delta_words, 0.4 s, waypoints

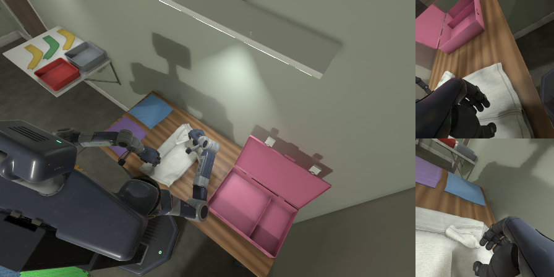R -31 1066 583, -16 97 16, -42 -21 88, 28, tips 15 25 124, 21 68 125, 4 69 125, -12 68 121, -28 71 109. L -262 1071 439, -11 99 9, -95 -13 30, 28, tips 15 -25 125, 21 -68 126, 4 -69 125, -12 -69 122, -28 -71 109. Base. Camera 1161, 5 87 49, 100 -6 0

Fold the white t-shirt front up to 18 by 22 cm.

R left 16 up 22 near 131 tipnear 6 tipright 7 open 1t500500500i500501500l500499500 L right 25 up 27 away 89 tipnear 5 ccw 17 tipright 10 close 1t500500500i500499500m500500500r500500500l500500500
